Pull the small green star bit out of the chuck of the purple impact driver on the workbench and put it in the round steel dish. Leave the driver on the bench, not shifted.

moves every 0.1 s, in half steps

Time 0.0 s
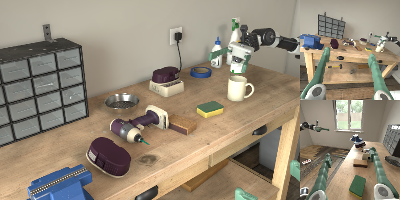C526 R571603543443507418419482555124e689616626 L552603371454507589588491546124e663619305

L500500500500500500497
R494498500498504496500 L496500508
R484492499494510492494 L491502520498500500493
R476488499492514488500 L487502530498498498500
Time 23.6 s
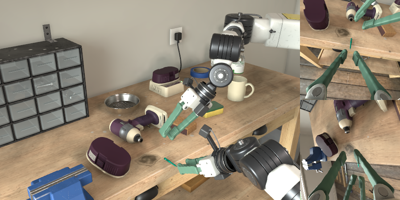C526 R510639472436577493563557552025e580571546 L523653449448557563577500564019e601633340

L483520521
L481524525
L481520525
L483516521500500502500
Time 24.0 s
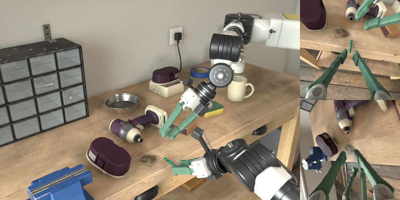C526 R510639472436577493563557552025e580571546 L519658454448557563577500564019e599636345

L487512518
L489508514
L492504510
L496502504
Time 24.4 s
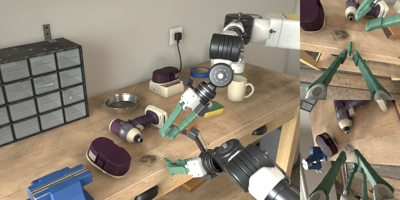C526 R510639472436577493563557552025e580571546 L516660457448557563577500564019e598637349

hold
L500500500500500500481
hold
hold
hold
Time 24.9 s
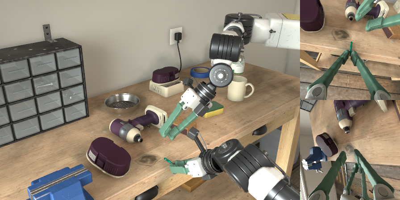C526 R510639472436577493563557552025e580571546 L516660457448557563577500564003e598637349

hold
hold
hold
L498496502
L496490506
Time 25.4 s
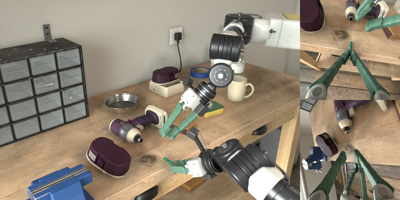C526 R510639472436577493563557552025e580571546 L516659457448557563577500564002e597637349

L492484510
L489480514
L487474516
L485470517
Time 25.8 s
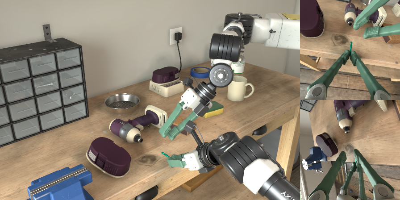C526 R510639472436577493563557552025e580571546 L514655460448557563577500564002e594635352

L485472517
L487474518
L492480512
L494486508
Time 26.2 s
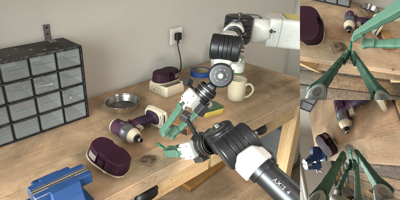C526 R510639472436577493563557552025e580571546 L511649463448557563577500564002e589632356

L496494504
L498498502
hold
hold
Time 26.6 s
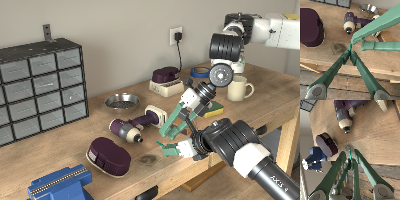C526 R510639472436577493563557552025e580571546 L511648464448557563577500564002e588631356

R490514498
R482526495
R478530493e498512488
R480528493e498510490
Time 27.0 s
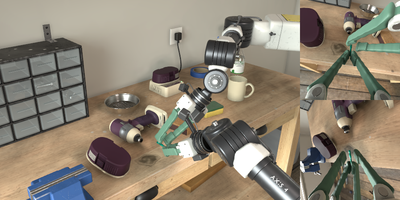C526 R506645471436577493564557552025e579574544 L511648464448557563577500564002e588631356

R486520495
R492514498
R496506498
R498502498
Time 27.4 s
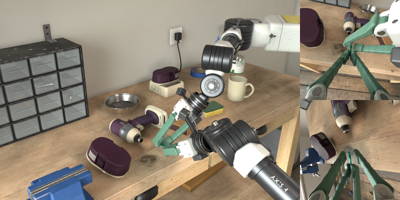C526 R504647470436577493563557552025e579575543 L511648464448557563577500564002e588631356

hold
R500500500500500500475
hold
hold
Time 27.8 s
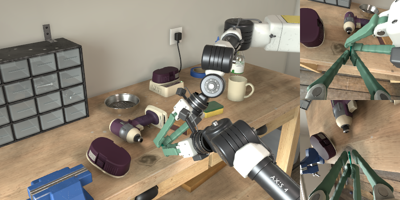C526 R504647470436577493563557552007e579575543 L511648464448557563577500564002e588631356

hold
hold
hold
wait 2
L500500500500500500516
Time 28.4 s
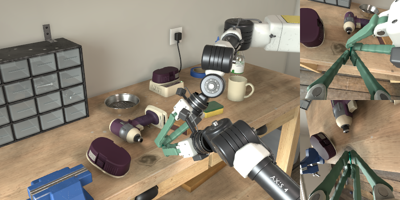C526 R504647470436577493563557552005e579575543 L511648464448557563577500564002e588631356

hold
hold
hold
hold
hold
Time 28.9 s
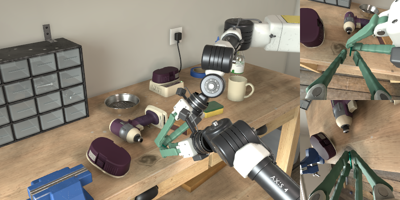C526 R504647470436577493563557552005e579575543 L511648464448557563577500564022e588631356

R498488504504498502500 L506498492500500500513
R496468512508494502500 L519492477
R491448518512488502500 L531486461500500500531
R491432524516484505500 L540478453
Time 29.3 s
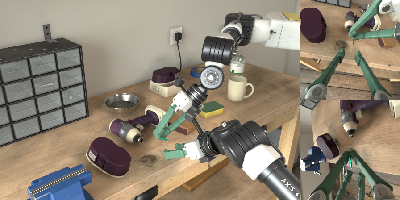C526 R503639473435576494558555560005e579571544 L516646458448557563577500564041e590631351

R485426535518482505500 L542470450500500500538
R478428551518482505500 L542462448
R474442559518482505500 L538460453500502498522
R472462563520480507500e510468544 L531462463
